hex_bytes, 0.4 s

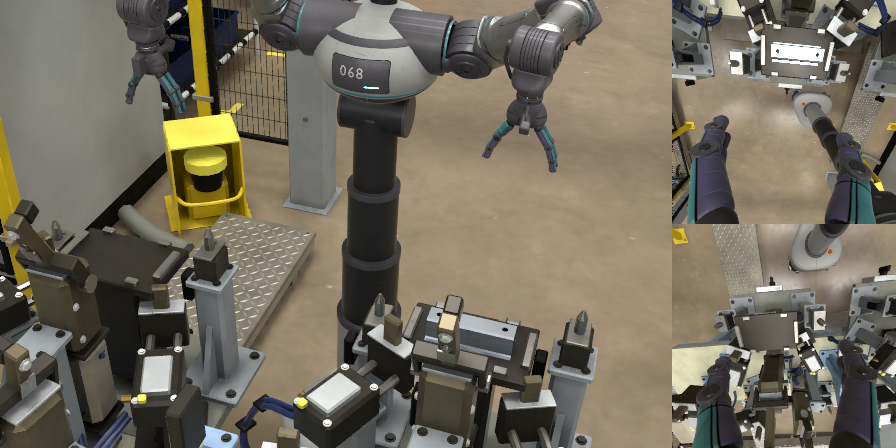R -303 665 1305, 0 100 0, 94 0 -33, 83, tips 0 -50 96, 8 49 97, -8 49 97. L 280 649 1103, 0 100 0, -94 0 33, 83, tips 0 50 96, 8 -49 97, -8 -49 97. Camera 1931, 0 57 82, 100 -1 0

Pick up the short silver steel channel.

803807A0F8008007FF0008008008008008008008008008007F57FFA0A8008007FF000800800800800800800800800800
